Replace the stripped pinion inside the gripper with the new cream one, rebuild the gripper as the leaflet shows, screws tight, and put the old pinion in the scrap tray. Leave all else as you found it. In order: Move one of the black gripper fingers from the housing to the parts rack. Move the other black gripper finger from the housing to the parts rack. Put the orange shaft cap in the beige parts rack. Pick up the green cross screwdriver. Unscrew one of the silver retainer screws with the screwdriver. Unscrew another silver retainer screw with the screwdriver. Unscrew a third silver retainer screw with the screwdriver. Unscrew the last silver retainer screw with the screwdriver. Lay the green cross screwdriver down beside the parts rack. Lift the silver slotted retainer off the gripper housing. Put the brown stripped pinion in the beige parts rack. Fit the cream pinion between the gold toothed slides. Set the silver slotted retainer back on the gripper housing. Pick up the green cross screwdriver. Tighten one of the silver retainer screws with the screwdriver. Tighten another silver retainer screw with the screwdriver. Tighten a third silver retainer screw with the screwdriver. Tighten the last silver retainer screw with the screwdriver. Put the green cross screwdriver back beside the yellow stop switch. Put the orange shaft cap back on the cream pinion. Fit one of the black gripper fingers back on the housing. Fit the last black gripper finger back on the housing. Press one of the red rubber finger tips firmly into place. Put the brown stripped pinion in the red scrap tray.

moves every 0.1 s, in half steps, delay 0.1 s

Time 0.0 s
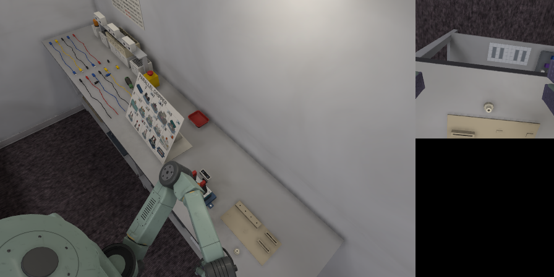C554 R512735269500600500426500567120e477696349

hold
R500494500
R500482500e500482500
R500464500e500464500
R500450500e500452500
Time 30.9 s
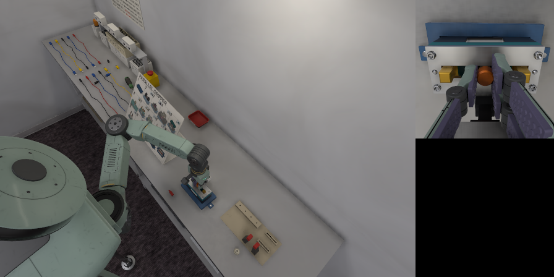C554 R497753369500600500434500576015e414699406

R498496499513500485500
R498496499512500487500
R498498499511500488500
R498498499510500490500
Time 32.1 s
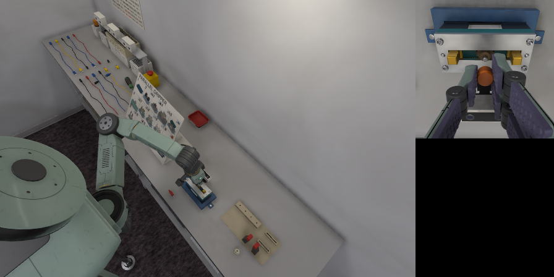C554 R496743369515598512434501575015e408694404

R518456486499478502500
R529466481497470500500
R533476479494464501500
R534484478494462501500
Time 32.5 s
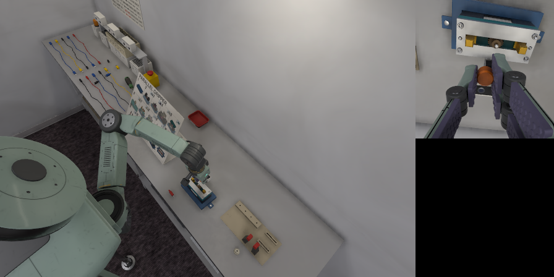C554 R501734366512599513422501563015e414686402

R531490478496462499500e548484495
R532492476494460498500e552502500
R532496476494462498500e551502498
R532498476496462499500
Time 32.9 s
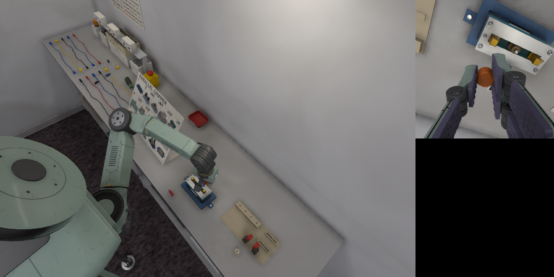C554 R507732361508599511408503538015e424682401

R532498476496462499500e549496494
R532498476496462499500e553512499
R533500479494462501500e551508495
R534502478494460501500
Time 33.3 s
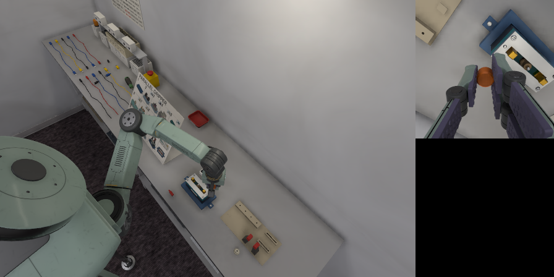C554 R514732356505599510401504512015e435682400

R532500476496462499500
R532502476496462499500e538494488
R532502476494462498500e545520496
R532508476493462500500e544520495
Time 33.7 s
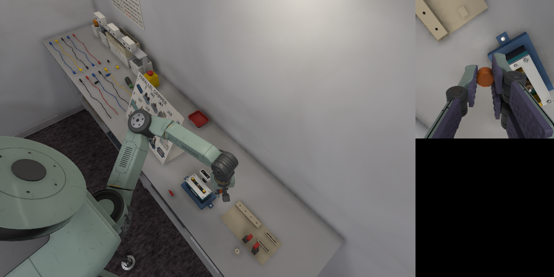C554 R521732351502600507401503483015e444680397

R533512475494462501500e538504488
R534514478496462499500e535498486
R533520475496462499500e532498486
R531532478496464499500e530504490
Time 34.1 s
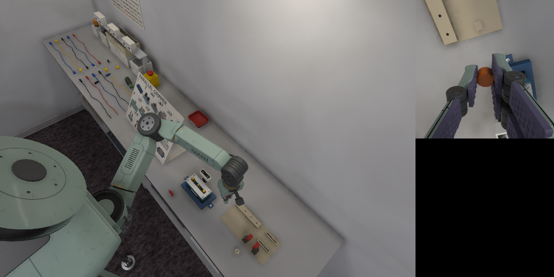C554 R528734346501600504410502457015e452683395

R530544480496466499500
R525560483496472499500
R517576487496480499500
R508590493498490499500
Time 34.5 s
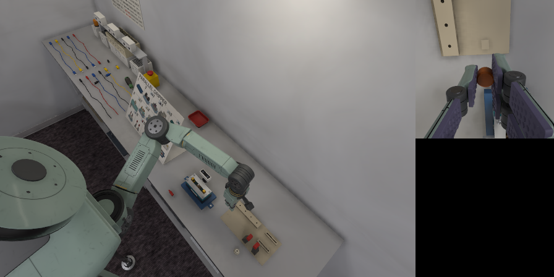C554 R533745342499600500422500438015e459685393

R502596497
R500586500
R500572500
R500550500
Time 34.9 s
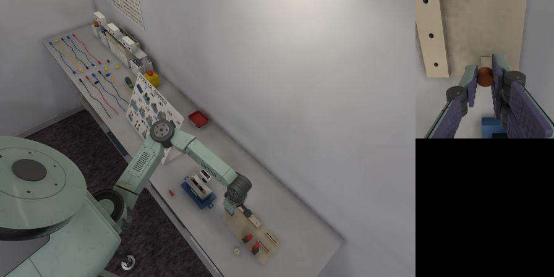C554 R534763342500600500424500435015e461693395

R500534500
R500516500
hold
R500502500
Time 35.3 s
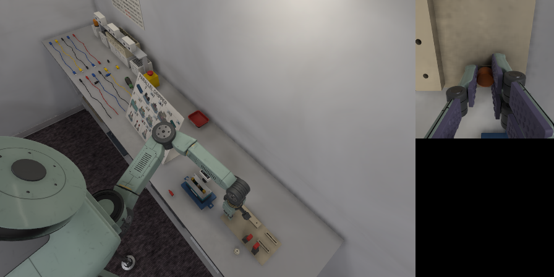C554 R534769341500600500424500436015e462697395

hold
R502500501500498500512
hold
hold
hold
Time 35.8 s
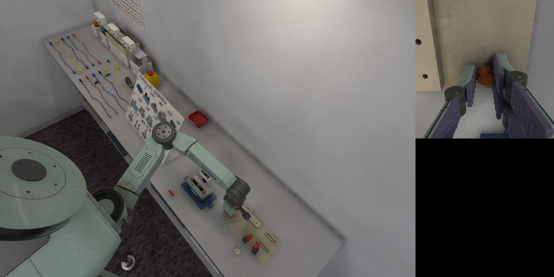C554 R534770341500600500424500435020e462697395

hold
hold
E508499
E532498
E565496
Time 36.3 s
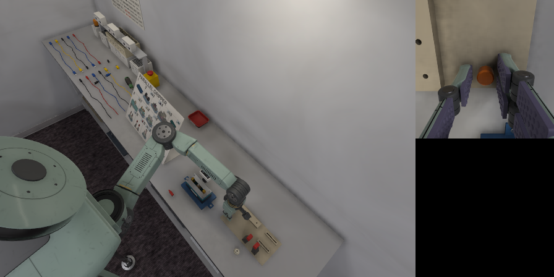C554 R534769341500600500424500435027e462697395

E597494
E615493
E613493
E593495
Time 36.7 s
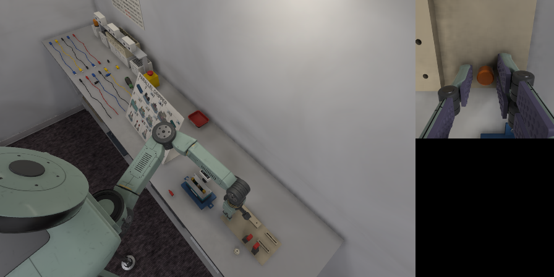C554 R534769341500600500424500435027e462697395

E558497
hold
hold
hold
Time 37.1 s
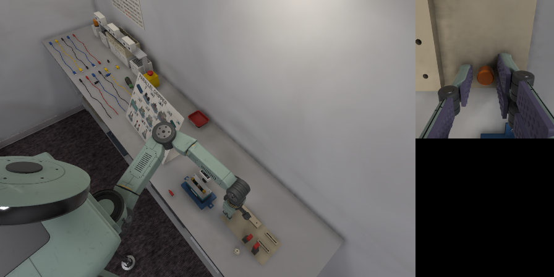C554 R534769341500600500424500435027e462697395

hold
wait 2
R500476500
R500450500
R500420500
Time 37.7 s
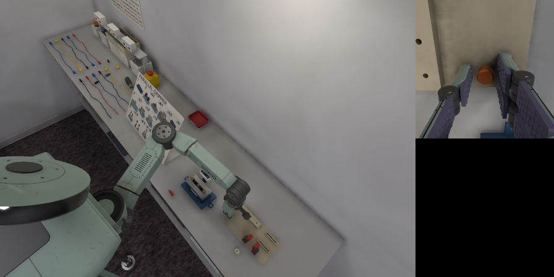C554 R534768341500600500424500435027e462696395

R500404500
R501392502
R498390501e491464490
R491396505500496500500e490472493
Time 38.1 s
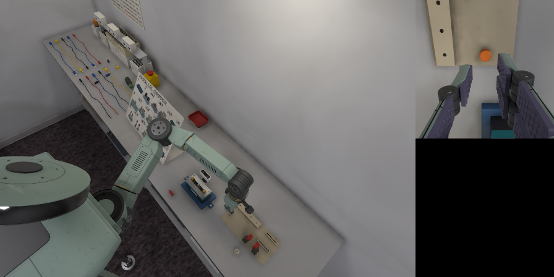C554 R534749342500600500424500435027e460687393

R483410507500490500504
R470422513500480500500
R457438517501474502507e460478507
R445456524501466502500e450488514
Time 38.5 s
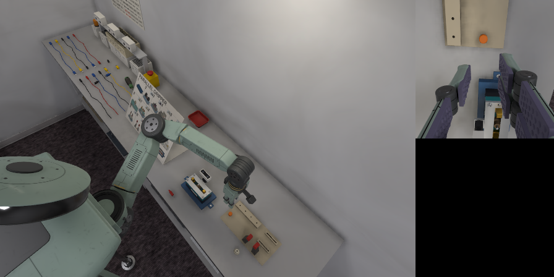C554 R531729343501600500429500430031e455680392

R439472526501462502506
R437486527500462500500
R436492525500460500506e434500517
R436498525499460502500e436506516
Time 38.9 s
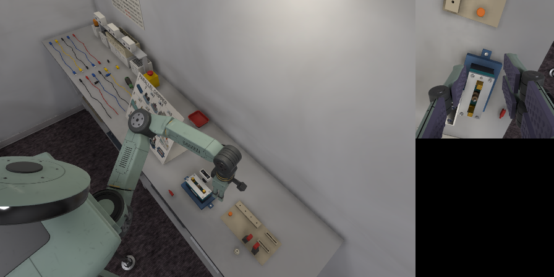C554 R518722348501600500449501414040e443677396

R437500527499460502504
R439500526501462502500
R438500524501462502503
R437500527500462500500
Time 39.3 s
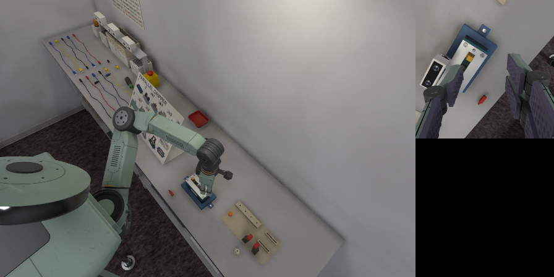C554 R505722354500600500476500403047e428677398

R435500527500460500500
R437500527501460502500
R436500525499460502500
R437500527499460502500
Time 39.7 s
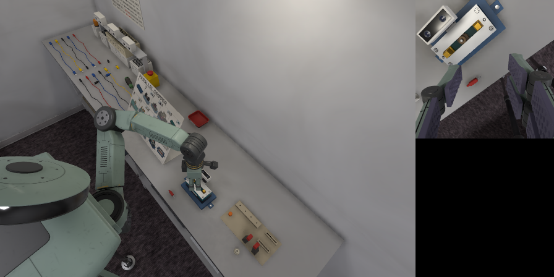C554 R492722359501600500504500400050e411676397

R435500527500460500500
R434500525501462502500
R436500525501462502500
R437500527501462502500
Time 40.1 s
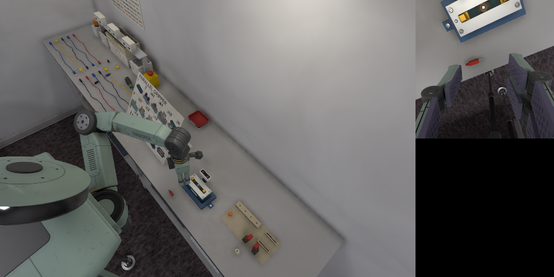C554 R479722365501600500532500405050e394677394

R437500527500460500500
R437500529498460501500
R441500532499460502500
R446500536501462502500
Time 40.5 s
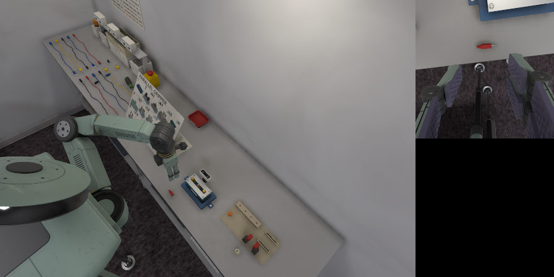C554 R465722370501600500557499418050e378679387

R451500539501462502500
R456500544500460500500
R461500551500460500500
R466500556501462502500
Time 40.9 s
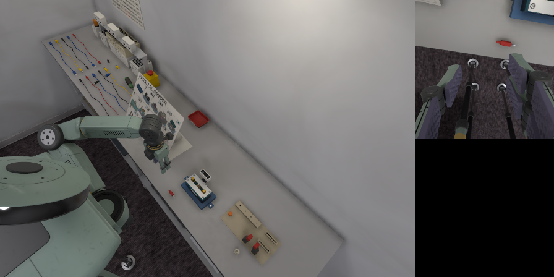C554 R455722379500600499578499438050e367680379

R470500561501460502500
R472500562502460501500
R473500564502460499500e488502489
R475500564500462500500e492512500
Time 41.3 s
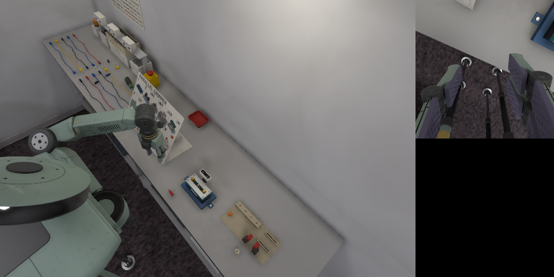C554 R448722391500600500593500463050e362680374

R475500564500462500500e495514504
R475500564502462501500e498514507
R473500564502460501500e499508502
R474500562501460502500e500498500
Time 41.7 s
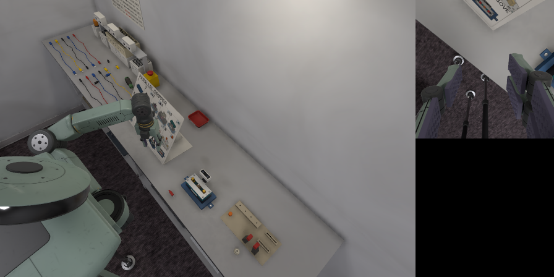C554 R443722404500600499599500490050e360682375

R474500562500460500500
R474500562502462499500
R473500564502462501500
R473500564502462501500
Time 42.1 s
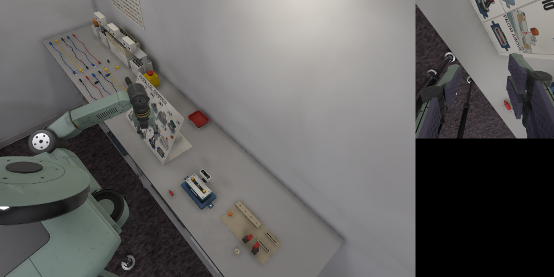C554 R438722417500600499598500519050e361682375

R474502562502462499500e508506512
R476504559502464499500e509512516
R478508554500466500500e510508514
R483512540501474502500
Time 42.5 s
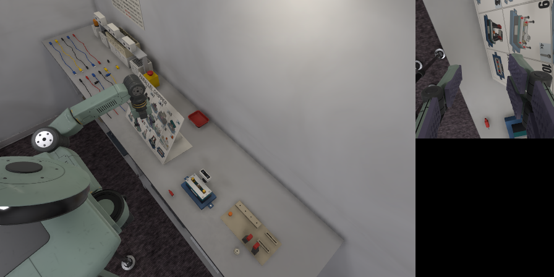C554 R432722431500600500589500545050e363682377

R489514526502484501500
R495520512502492499500
R497524505
R500516500
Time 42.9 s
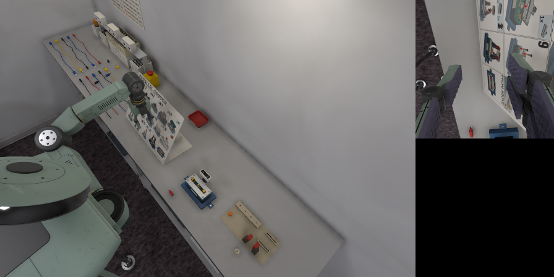C554 R430726437500600500582500557050e364683378

hold
hold
R500500500
hold
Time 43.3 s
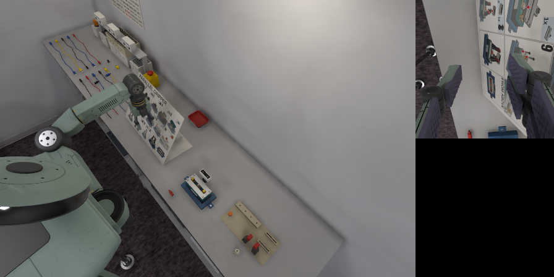C554 R429728437500600500582500557050e363684378

B500501500
B500504500
B501509500
B502513500
B503516500
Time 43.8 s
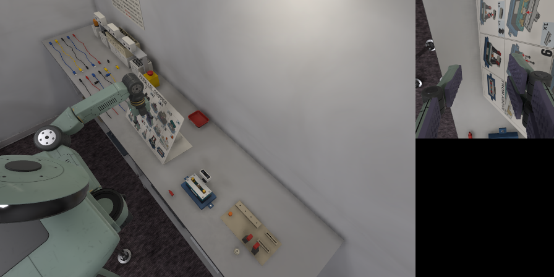C554 R428728438500600500582500557050e362684379

B503519500
B503523500
B503526500
B504529499
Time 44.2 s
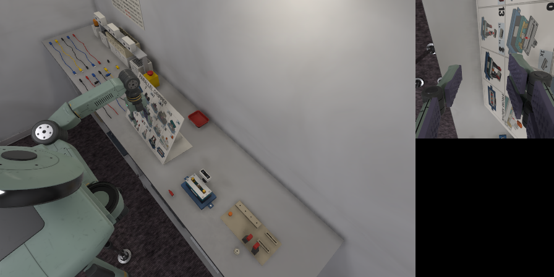C554 R423728445500600500582500557050e357684385

B505532499
B505535500
B505537500
B506539500
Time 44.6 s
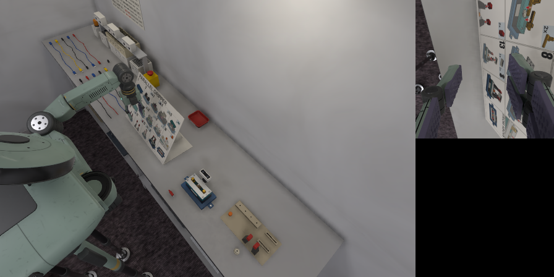C554 R414728456500600500582500557050e349684396

B506541499
B506542500
B506543500
B507545500
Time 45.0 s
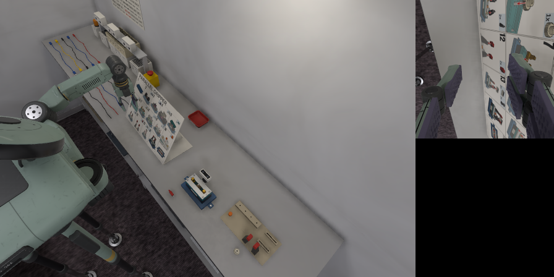C554 R403728469500600500582500557050e338684409

B507547499
B507547499
B506547500
B507547500
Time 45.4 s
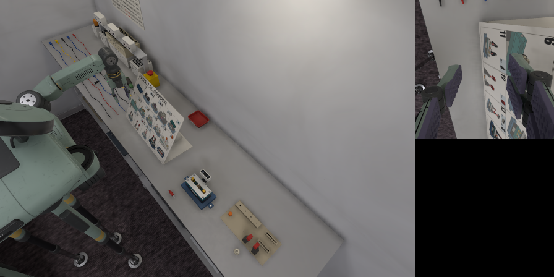C554 R391728484500600500583500556050e326684424

B507547500
B507547499
B506545499
B506544500
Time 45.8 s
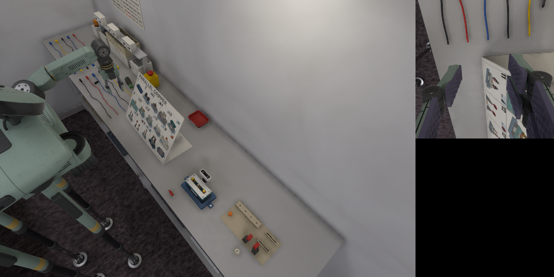C554 R379728500500600500583500556050e313684439

B506542500
B506541500
B506539499
B505537500
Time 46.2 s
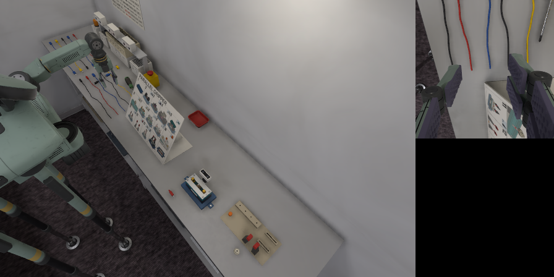C554 R368728513500600500583500556050e302684453

B505534500
B504531500
B504529499
B504526500
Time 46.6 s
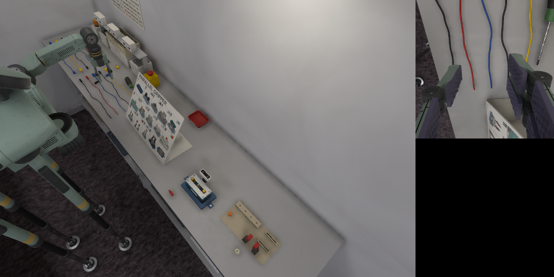C554 R359728524500600500583500556050e293684464

B504522500
B503519500
B502515500
B501512500
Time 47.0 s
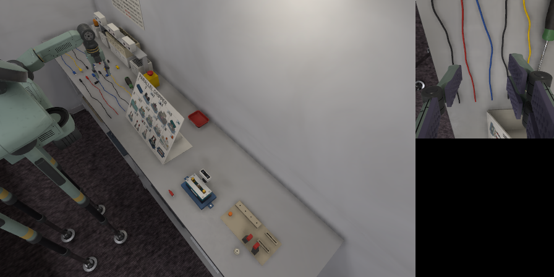C554 R353728531500600500583500556050e287684472

B501509500
hold
hold
hold
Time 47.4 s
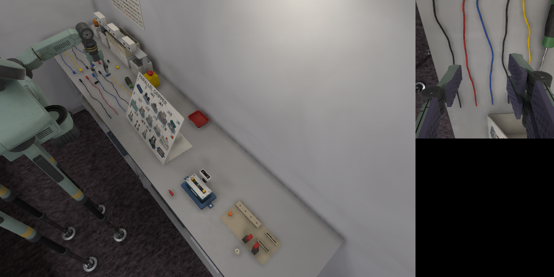C554 R351728533500600500583500556050e284684475

hold
hold
R516500518500502500500
R532500538
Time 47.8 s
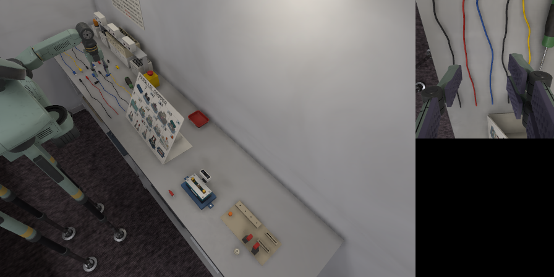C554 R352728533500600500583500556050e285684475

R551500560500504500500
R564502575500506500500
R570504581500508500500
R568510580502508499500
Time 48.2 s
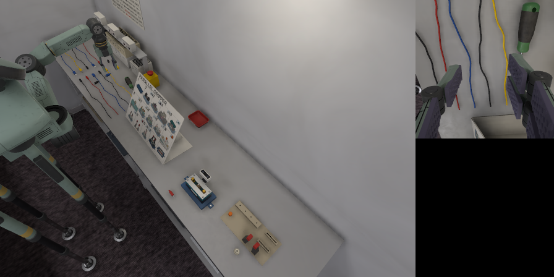C554 R363728546500600499585500553050e296684484

R560518570502506499500
R548530557502504499500
R532540538
R520550525
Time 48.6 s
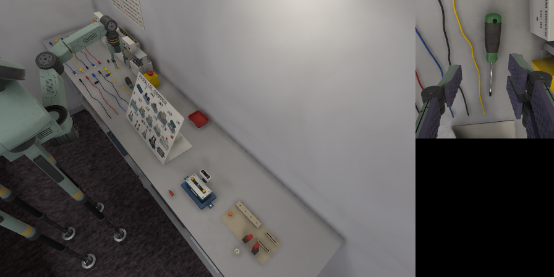C554 R375732560500600498587500550050e314688494

R510560512502502499500
R502568506
R501560502502500499500
R499552498
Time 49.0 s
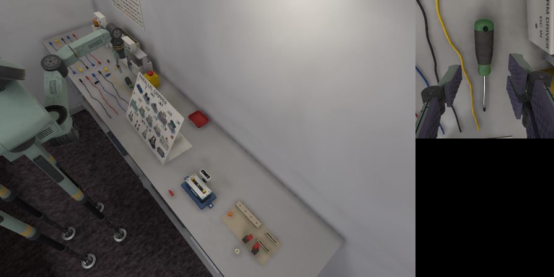C554 R376745562500600499587500549050e315693497

R499528498
R500512500
hold
hold
R498518501
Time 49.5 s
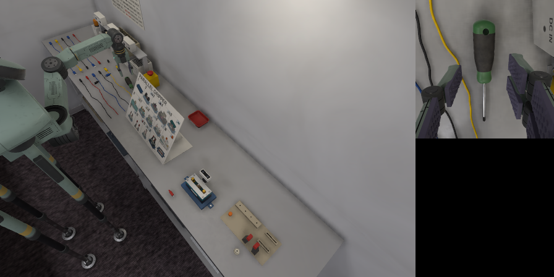C554 R376750562501600500587500549050e314697497

R499536502
R499554502
R499560502
R498556501
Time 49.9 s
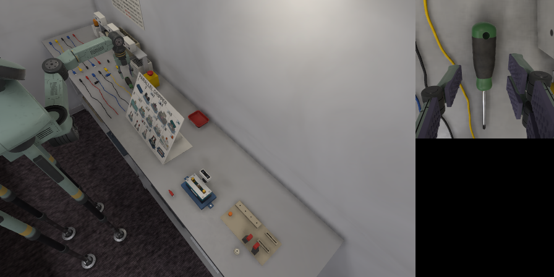C554 R376757562501600499587500549050e313700498

R500548500
R500542500
R500536500
R500522500
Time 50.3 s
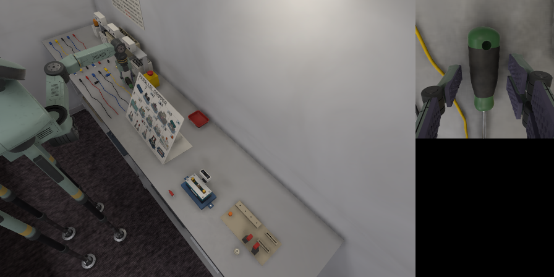C554 R376767563501600499587500549050e313705498

hold
hold
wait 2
R500500500500500500460
R500500500500500500460
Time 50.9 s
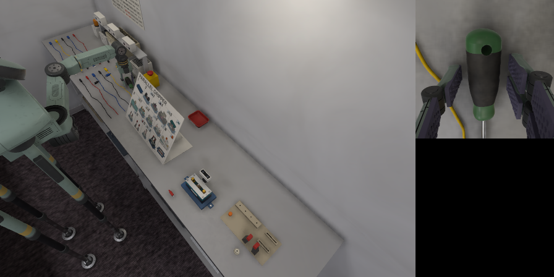C554 R376770563501600499587500549050e312706499

R500500500500500500460
R500500500500500500460
R500500500500500500461
hold
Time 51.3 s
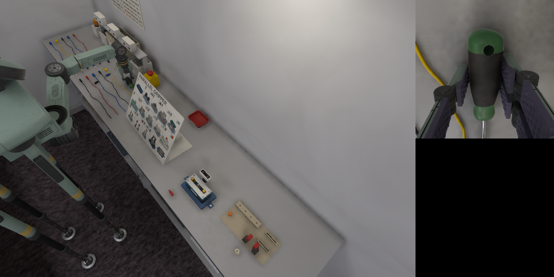C554 R376770563501600499587500549033e312706499

hold
hold
hold
hold
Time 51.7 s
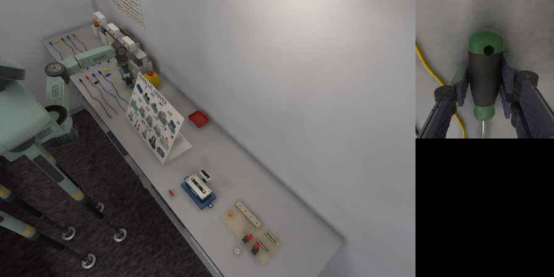C554 R376770563501600499587500549032e312706499

R500484500
R500464500
R500446500
R500440500
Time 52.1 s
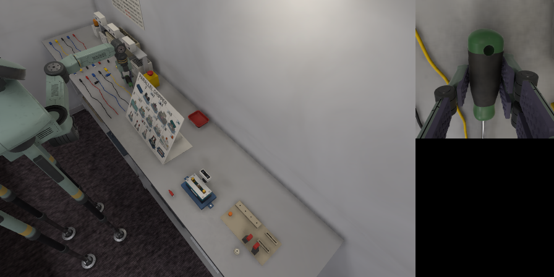C554 R376765563501600500587500549032e312704498

R500446500
R500460500
R500480500
R500494500
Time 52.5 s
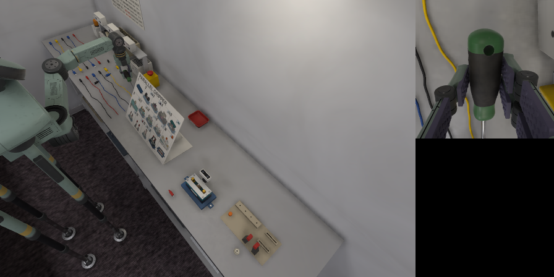C554 R376755563501600500587500549032e313699498

hold
hold
R500476500
R500450500
R500424500
